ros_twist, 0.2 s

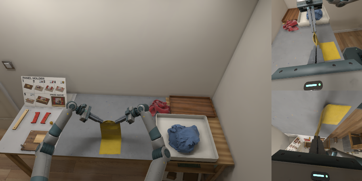R 733 -52 194, -4 77 -64, -100 -2 4, 3. L 726 71 197, -2 -77 -64, -100 -1 4, 3. Base. Camera -75 -227 1349, 71 3 -70, 5 -100 2

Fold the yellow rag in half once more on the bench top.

right_twist: {linear: {x: 0.036, y: -0.012, z: -0.096}, angular: {x: -0.03, y: -0.42, z: 0.02}}
right_gripper: {position: 0.000}
left_twist: {linear: {x: 0.034, y: -0.003, z: -0.098}, angular: {x: 0.02, y: -0.43, z: -0.03}}
left_gripper: {position: 0.000}
cmd_vel: {linear: {x: 0.000, y: 0.000}, angular: {z: 0.00}}
